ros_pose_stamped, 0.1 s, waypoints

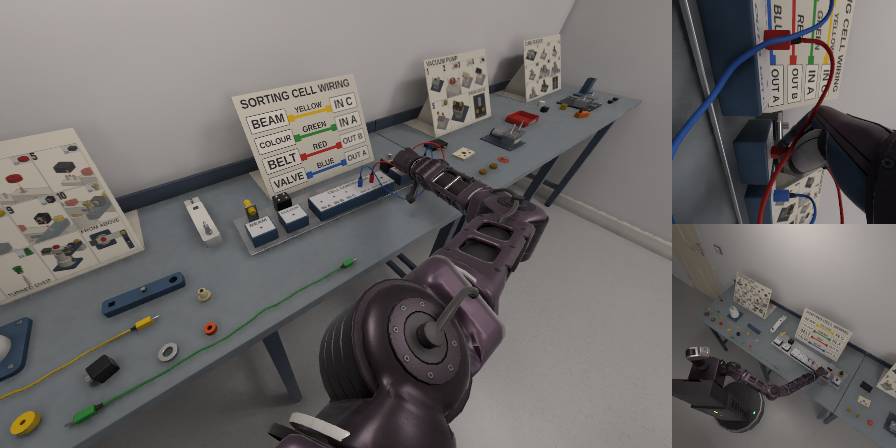R 144 -820 60, -5 -78 -62, 90 -31 31, 0, tips 4 35 102, 13 51 107, 5 38 53, -8 36 48, -18 35 43. Base. Head -68 44. Camera 81 -76 496, 27 -67 -69, -93 -38 0
pose: {position: {x: 0.1436, y: -0.8196, z: 0.0597}, orientation: {x: 0.769, y: 0.469, z: -0.252, w: 0.354}}
gripper: {position: 0.0000}
thumb: {thumb_x: 0.0036, thumb_y: 0.0346, thumb_z: 0.1025}
index: {index_x: 0.0128, index_y: 0.0511, index_z: 0.1072}
middle: {middle_x: 0.0054, middle_y: 0.0381, middle_z: 0.0528}
ring: {ring_x: -0.0081, ring_y: 0.0360, ring_z: 0.0476}
little: {little_x: -0.0183, little_y: 0.0347, little_z: 0.0430}
base: {forward: 0.0000, left: 0.0000, turn_left: 0.000}
head: {pan: -1.186, tilt: 0.768}

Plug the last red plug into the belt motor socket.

pose: {position: {x: 0.1361, y: -0.8222, z: 0.0514}, orientation: {x: 0.772, y: 0.469, z: -0.257, w: 0.344}}
thumb: {thumb_x: 0.0162, thumb_y: 0.0618, thumb_z: 0.0892}
index: {index_x: 0.0203, index_y: 0.0154, index_z: 0.0888}
middle: {middle_x: 0.0054, middle_y: 0.0376, middle_z: 0.0530}
ring: {ring_x: -0.0082, ring_y: 0.0361, ring_z: 0.0475}
little: {little_x: -0.0180, little_y: 0.0348, little_z: 0.0429}
base: {forward: 0.0001, left: 0.0000, turn_left: 0.001}
head: {pan: -1.171, tilt: 0.766}
